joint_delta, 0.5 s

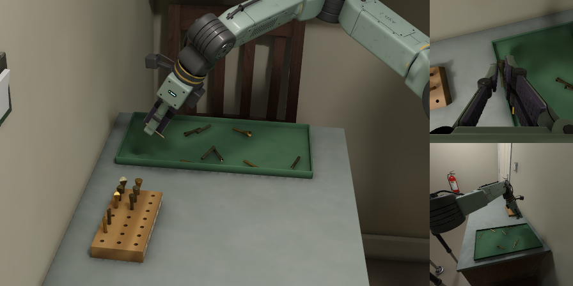R joints 52 108 -89 105 78 -78 -108, 824 -27 102, 47 -17 -87, -28 -96 4, 10. Torso joints 601. Base. Camera 635 1270 790, 4 -87 -49, -100 -7 4

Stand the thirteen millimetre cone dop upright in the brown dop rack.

R426515450652248488743490 B500500500
